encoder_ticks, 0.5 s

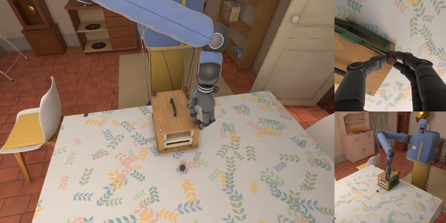R joints 110 17 -114 93 -71 16 139, 823 -11 198, 0 -1 -100, 90 43 -1, 19, tips 0 -22 177, 15 20 178, -15 19 178. Torso joints 669. Base. Camera 1288 -224 785, -67 11 -73, 16 99 0
3295,2244,748,3106,1240,2236,3631,19,0,-22,177,15,20,178,-15,19,178,669,0,0,2048

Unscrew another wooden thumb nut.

3312,2238,718,3111,1270,2249,3408,0,0,7,163,15,-2,169,-15,-4,168,671,0,0,2048
